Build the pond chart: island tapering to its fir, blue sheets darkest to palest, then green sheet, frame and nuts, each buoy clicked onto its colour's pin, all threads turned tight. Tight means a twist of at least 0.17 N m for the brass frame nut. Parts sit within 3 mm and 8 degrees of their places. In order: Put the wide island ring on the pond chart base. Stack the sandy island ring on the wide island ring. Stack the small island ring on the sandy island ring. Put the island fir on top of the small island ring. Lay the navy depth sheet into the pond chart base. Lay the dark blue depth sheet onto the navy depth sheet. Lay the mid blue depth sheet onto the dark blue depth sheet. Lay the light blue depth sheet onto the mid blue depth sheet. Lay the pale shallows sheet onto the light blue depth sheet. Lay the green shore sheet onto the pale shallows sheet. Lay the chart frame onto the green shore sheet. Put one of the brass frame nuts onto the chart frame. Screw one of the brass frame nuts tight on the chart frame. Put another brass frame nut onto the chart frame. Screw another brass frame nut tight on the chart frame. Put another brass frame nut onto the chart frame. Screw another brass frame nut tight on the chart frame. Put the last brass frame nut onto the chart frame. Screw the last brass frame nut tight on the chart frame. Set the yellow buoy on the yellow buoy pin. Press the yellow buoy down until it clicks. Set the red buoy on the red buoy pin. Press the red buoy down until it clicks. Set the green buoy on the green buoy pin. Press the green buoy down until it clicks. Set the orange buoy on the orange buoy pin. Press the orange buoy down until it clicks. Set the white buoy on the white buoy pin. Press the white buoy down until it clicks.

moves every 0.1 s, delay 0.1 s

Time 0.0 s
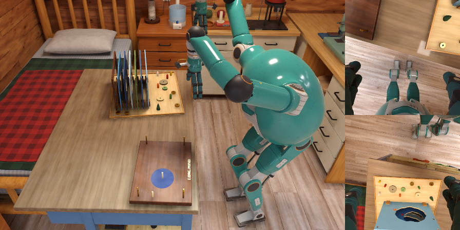C538 R531639609499600500521500402126t500425646i512574647m488574647e577611660 L520666521499600501477499597126t500575645i512426647m488426647e553628456

hold
R501496500e507492497 L501496500e497503501
R502488500500500501500e519478492 L501487500500500501500e494504502
R502480500e526465487 L501479500e494500504
R502479499e526460485 L501478500e496496505
R500483499e521464486 L500484500e498496505
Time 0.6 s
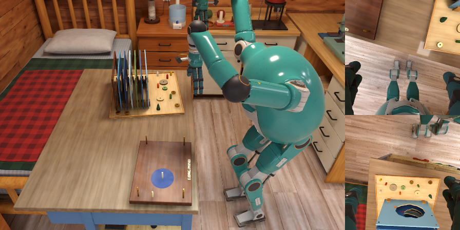C538 R532633609498600500521501402126t500425646i512574647m488574647e584603657 L521659521498600501477499597126t500575645i512426647m488426647e552628457

R497492500500500499500e510477490 L498494500500500499500e497503504
R496500500 L498502500e495508504
L498504500
R500500500 L500500500
hold
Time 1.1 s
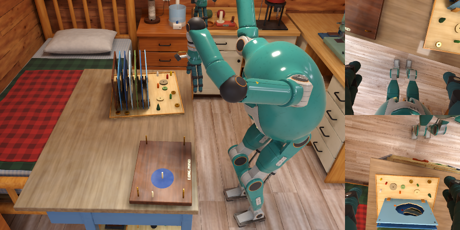C538 R531630609499600500521500402126t500425646i512574647m488574647e589592652 L520658521499600501477499597126t500575645i512426647m488426647e550630459

hold
R496505493494495499500t500508500i500492500m500492500e487511512
R491511486487489499500t500512500i500488500m500488500e473524525
R487515480479484499500t500511500i500489500m500489500e467534531
R486516475472482500500t500508499i500490499m500490499
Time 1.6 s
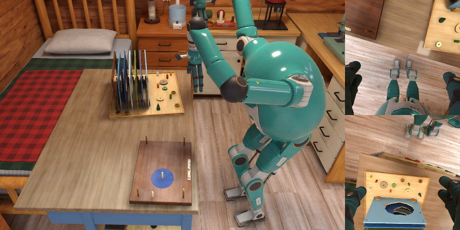C538 R529633604501599487532488406112t500435646i512564647m488564647e583597658 L520657521499600501477499597126t500575645i512426647m488426647e550629459

R488514473468481500500t500507500i500489500m500489500
R490509475468483502500t500506500i500489500m500489500
R491505479467485503500t500506500i500488500m500488500
R491501483465487504500t500507500i500489500m500489500
R491497489465490505500t500508500i500489500m500489500
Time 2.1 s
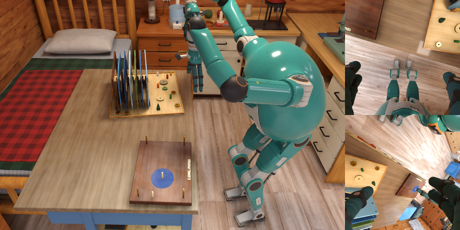C538 R523638590511575435559442443085t500445646i512547647m488547647e571619672 L520657521499600501477499597126t500575645i512426647m488426647e550629459

R491494495465493506500t500508500i500488500m500488500
R491492502464497507500t500509500i500488500m500488500e489578516
R490492510464500508500t500509500i500488500m500488500
R489493520464503508500t500509500i500488500m500488500
R489495527465506509500t500511500i500487500m500487500
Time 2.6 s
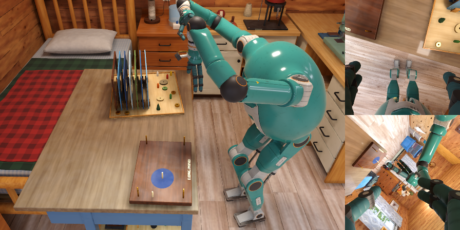C538 R518633590510521403571430493055t500458646i512530647m488530647e565656682 L520657521499600501477499597126t500575645i512426647m488426647e550629459

R489499535466510509500t500512500i500493500m500493500
R490503543467513509500t500512500i500494500m500494500
R493509550469517509500t500513500i500496500m500496500
R496514553472520508500t500503499i500497499m500497499
R500516545479518506500t500510497i500491497m500491497
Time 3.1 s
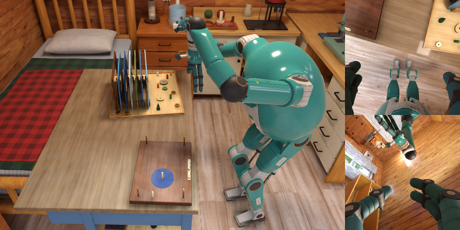C538 R512633613488461409584447512027t500475646i512519647m488519647e575700674 L520657521499600501477499597126t500575645i512426647m488426647e550629459

R501514532486513505500t500503499i500498499m500498499
R501507516493507503500t500511497i500494498m500494498
R500502505t500500501i500504501m500504501
R500500500t500502500i500499500m500499500
Rt500497502i500504502m500504502
hold
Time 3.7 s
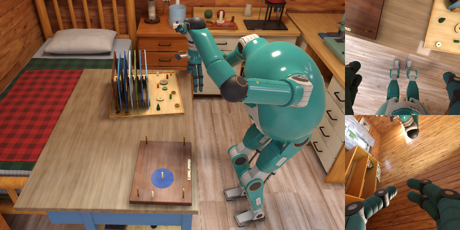C538 R512637625476445420588453506016t500482644i512515646m488515646e585715665 L520657521499600501477499597126t500575645i512426647m488426647e550629459

Rt500499501
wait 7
B500500499
B502500492
B505499478
B509498463
B512498449
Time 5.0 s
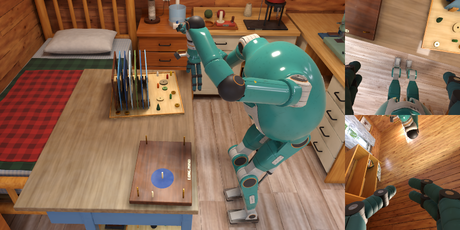C538 R514637628474445421588454504019t500481645i512518647m488518647e588715667 L519657523499600501480499598126t500575645i512426647m488426647e547629461

B515497439
B516497433
B516497431
B516497430
B515497436
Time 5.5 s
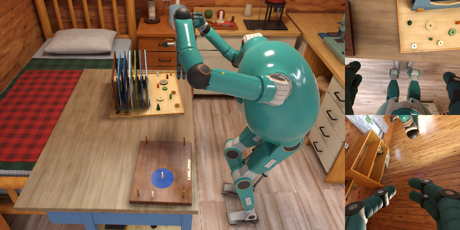C538 R526637652457445429587453483019t500481645i512518647m488518647e607715673 L507657549499600501503499600126t500575645i512426647m488426647e520629482

B513498445
B510498457
B507499471
B503499487
hold
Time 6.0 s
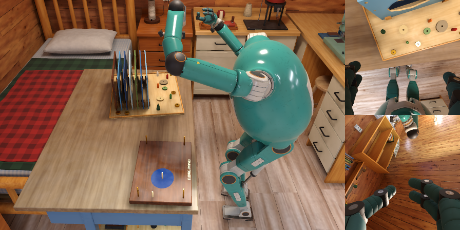C538 R540637669444445438582453467020t500481645i512518647m488518647e623715674 L502657572500600501522499598126t500575645i512426647m488426647e502629503

hold
hold
hold
hold
hold
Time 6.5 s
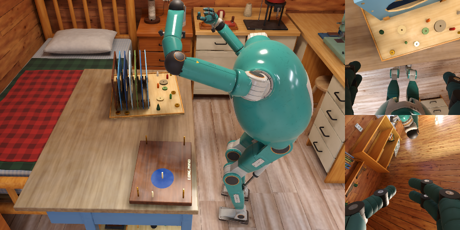C538 R540637669444445438582453467020t500481645i512518647m488518647e624715674 L502657572500600501522499598126t500575645i512426647m488426647e502629503

L497508507500492500500t500497500i500503500m500503500e502493503
L493518516500483500500t500489500i500511500m500511500e503488505
L490528525500474500500t500488500i500512500m500512500e505486512
L486536531500468500500t500490500i500511500m500511500e503494521
L484541534500467500500t500493500i500511500m500511500e501505529
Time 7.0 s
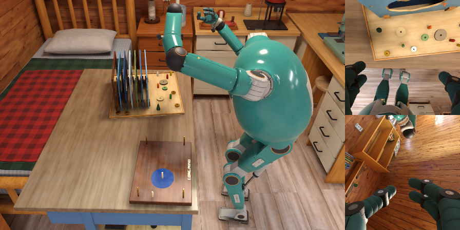C538 R540637669444445438582453467020t500481645i512518647m488518647e624715674 L499664578500600500499500600113t500566646i512436647m488436647e503625506

L484545536500468500500t500494500i500511500m500511500
L484543536500470501500t500494500i500511500m500511500
L485545536500470501500t500494500i500511499m500511499
L486546536501472501500t500493499i500511494m500511494
L487547535501473500500t500492499i500512489m500512489
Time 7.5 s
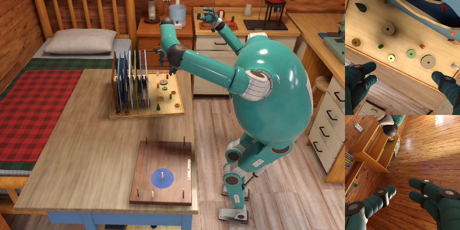C538 R540637669444445438582453467020t500481645i512518647m488518647e624715674 L490688598500600499443501582086t500555646i512452647m488452647e504633525

L488545533501476500500t500491499i500507491m500507491
L490541530500479501500t500491495i500504493m500504493
L494532523500484501500t500491492i500503495m500503495
L496522515501489501500t500491489
L498512507501494500500t500495493
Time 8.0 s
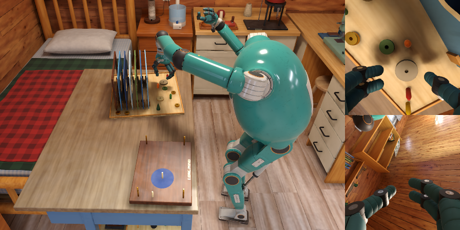C538 R540637669444445438582453467020t500481645i512518647m488518647e624715674 L484710614500600499414501551059t500541641i512465634m488465634e510647545

L499504503t500497495
Lt500498499
Lt500498502i500503499m500503499
L501501500t500501501i500500499m500500499
L501510502500500501500t500500498i500499500m500499500
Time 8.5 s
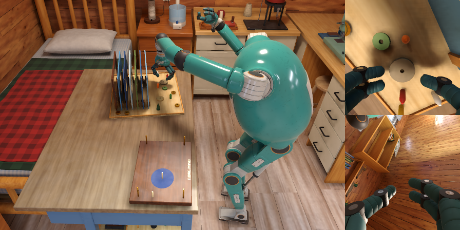C538 R540637669444445438582453467020t500481645i512518647m488518647e624715674 L484713616501600500411500546051t500535634i512467632m488467632e512650547

L502520504
L502523503
L501520501t500496497i500504498m500504498
L500511500t500495497i500505498m500505498
L500505500
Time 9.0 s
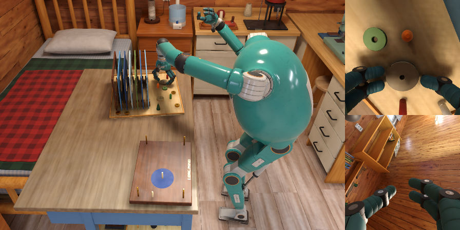C538 R540637669444445438582453467020t500481645i512518647m488518647e624715674 L484722617500600500411500546050t500534631i512467632m488467632e513654548

Lt500502501i500501500
L500502500t500501502i500502500
Lt500498500i500503499m500503499
Lt500497500
Lt500497499i500503499
Lt500496499i500504500m500504500
L500501500
L500496500
L500490499
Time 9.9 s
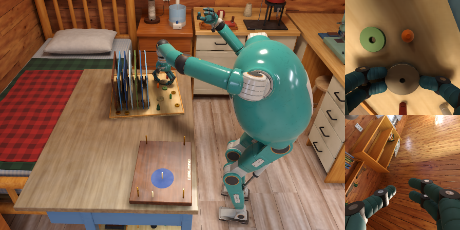C538 R540637669444445438582453467020t500481645i512518647m488518647e624715674 L484723617500600500411499546044t500532630i512471630m488471630e513655548

L500480494
L502473487
L504475471
L505481457
L506483447
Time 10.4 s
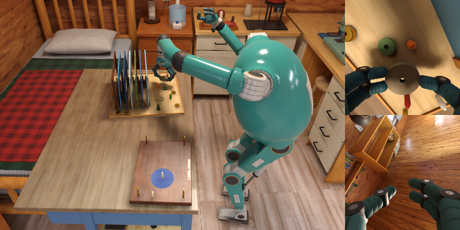C538 R540637669444445438582453467020t500481645i512518647m488518647e624715674 L485713611499600500411499547043t500532630i512471631m488472631e507647539

L507483443
L507484442
L507485441
L506487439
L505490439e505487440
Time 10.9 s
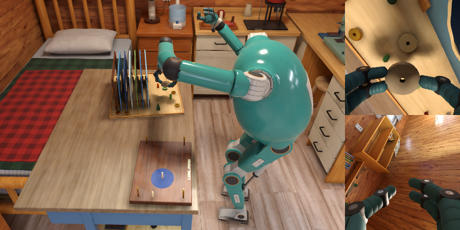C538 R540637669444445438582453467020t500481645i512518647m488518647e624715674 L489704580499600501411499546043t500532630i512471631m488472631e499638506

L504492439
L504493439
L503494439
L502496439
L502497440
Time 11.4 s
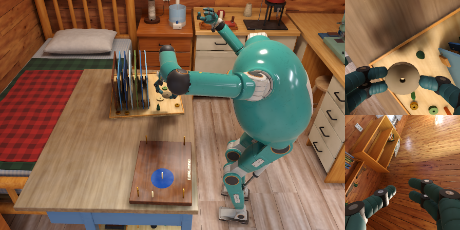C538 R540637669444445438582453467020t500481645i512518647m488518647e624715674 L491699547499600501411499546043t500532630i512471631m488472631e506634474

L502498439
L502499439e536497452
L502500440e539496457
L501500439
L500502439
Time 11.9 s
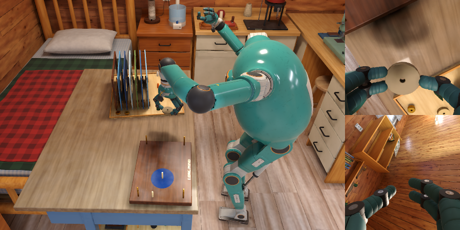C538 R540637669444445438582453467020t500481645i512518647m488518647e624715674 L493698514499600501411499546043t500532630i512471631m488472631e524633446

L500503440
L500504440
L499506439
L498508440
L497510440
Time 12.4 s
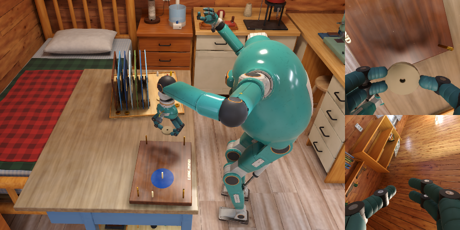C538 R540637669444445438582453467020t500481645i512518647m488518647e624715674 L493700481500600501411499546043t500532630i512471631m488472631e547633430

L497511442
L497511444
L498510449e514502496
L498508460
L498506473
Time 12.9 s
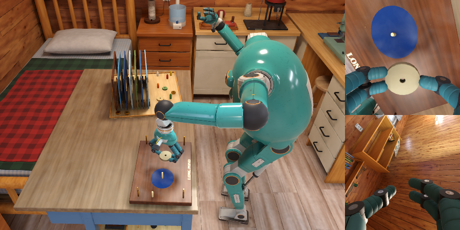C538 R540637669444445438582453467020t500481645i512518647m488518647e624715674 L491706450500600500411500546043t500532630i512471631m488472631e561632426

L499504486
L500501495
hold
hold
hold
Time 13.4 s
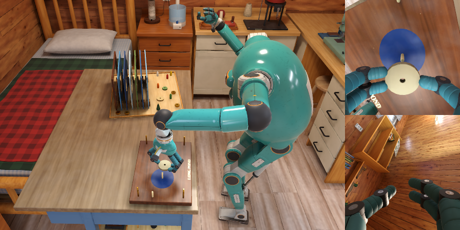C538 R540637669444445438582453467020t500481645i512518647m488518647e624715674 L491708442499600500411499547043t500532630i512471631m488472631e562632426

L499500499
L498500497
L498501495
L498501495
L498501495
L497501495
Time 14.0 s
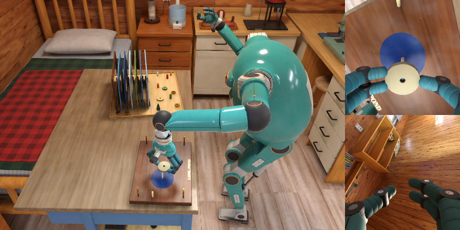C538 R540637669444445438582453467020t500481645i512518647m488518647e624715674 L490708440499600500411499546043t500532630i512471631m488472631e562633426

L497501495
L498502495
L498503496
L498503496
L498503496
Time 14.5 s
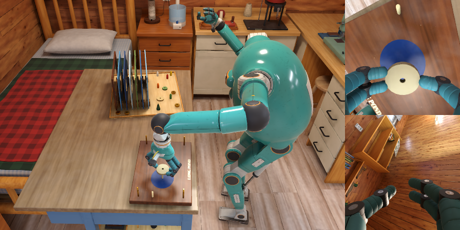C538 R540637669444445438582453467020t500481645i512518647m488518647e624715674 L489709437499600500411499546043t500532630i512471631m488472631e561633426

L499504497
L500505499
L500506500
L500506500
L500506500
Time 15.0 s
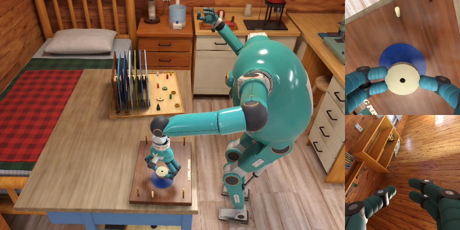C538 R540637669444445438582453467020t500481645i512518647m488518647e624715674 L488711436499600500411499546043t500532630i512471631m488471631e560633426

L500506500
L500506500
L500506500
L500506500
L500506499
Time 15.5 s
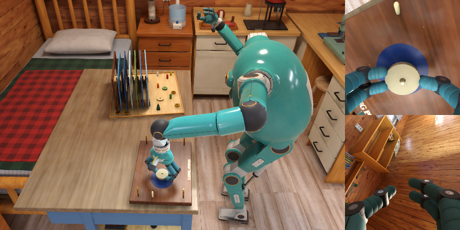C538 R540637669444445438582453467020t500481645i512518647m488518647e624715674 L488715437499600500411499546043t500532630i512471631m488472631e559633426

L500506499
L500506500
L500506500
L500506500
L500504500
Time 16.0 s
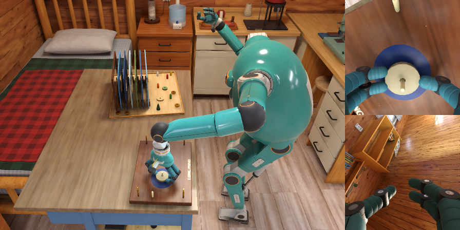C538 R540637669444445438582453467020t500481645i512518647m488518647e624715674 L488718436499600500411499546043t500532630i512471631m488472631e558633426

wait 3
L500501500
L500502500
L500502500
L500500500
hold
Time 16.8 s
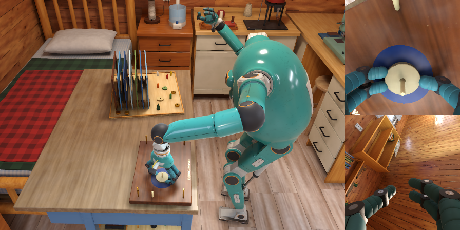C538 R540637669444445438582453467020t500481645i512518647m488518647e624715674 L488719437499600500411500546043t500532630i512471631m488472631e557634427

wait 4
L500499499t500497499i500503499m500503499
Lt500499500i500501500m500501500
L500498500t500501500i500499500m500499500
L500497500t500502500i500497500m500497500
L500490500t500503501i500496501m500496501
L500482500t500503502
L500474500t500501501m500497501
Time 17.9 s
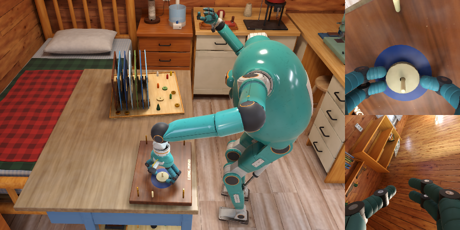C538 R540637669444445438582453467020t500481645i512518647m488518647e624715674 L488717436499600500411499546048t500534630i512469631m488469631e558633426

L500471504t500495499i500503499m500503499
L500478523500497499500t500494498i500503499m500503499
L500488544500494499500t500496499
L500494555500492500500t500496498i500503498m500503498
L501496559500491500500t500500499i500501500m500501500
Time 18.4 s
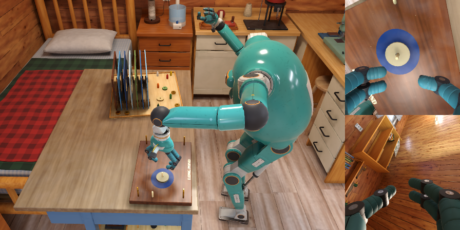C538 R540637669444445438582453467020t500481645i512518647m488518647e624715674 L489705446500600500410500543044t500530630i512470631m488470631e559632427

L501497559500491500500t500501500
L501497559500491500500
L501498560500490500500
L502499561501488500500
L502500560501487500500e462502521
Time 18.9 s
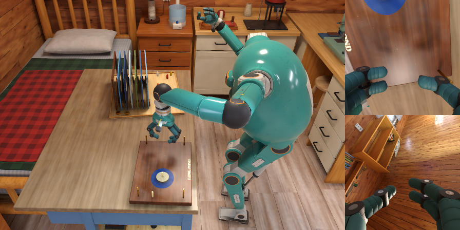C538 R540637669444445438582453467020t500481645i512518647m488518647e624715674 L489703478499600499404500526043t500530629i512471631m488471631e545634431

L502501560500486500500
L502501560500485500500
L503503560501483499500
L502503560501482500500e462502538
L502503560500481500500
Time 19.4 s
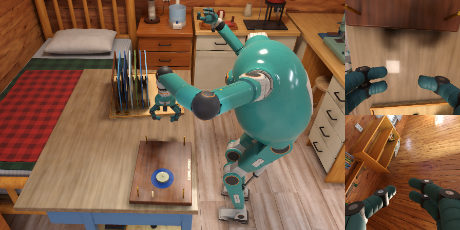C538 R540637669444445438582453467020t500481645i512518647m488518647e624715674 L490704511500600499400500499043t500531629i512471631m488471631e523636445

L502504559500480500500
L502505560501478500500
L500506559501476501500
L498506559500474501500e478502554
L494507557500470500500e483502554
